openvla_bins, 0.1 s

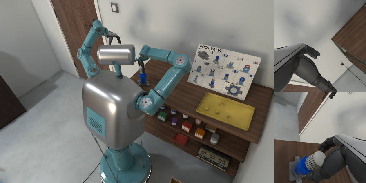R 38 -182 1452, 9 73 67, -20 -65 74, 74, tips 15 2 125, 24 92 126, 6 91 126. L -184 -374 1537, 10 74 67, -66 55 -51, 96, tips 15 12 123, 21 -106 124, 4 -106 125. Base. Camera 999, -10 -74 -67

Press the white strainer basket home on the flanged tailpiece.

127 122 124 128 128 128 198 128 128 128 128 128 128 128 128 128 128 128 128 128 128 128 255 128 128 128 128 128 128 128 128 128 128 128 128
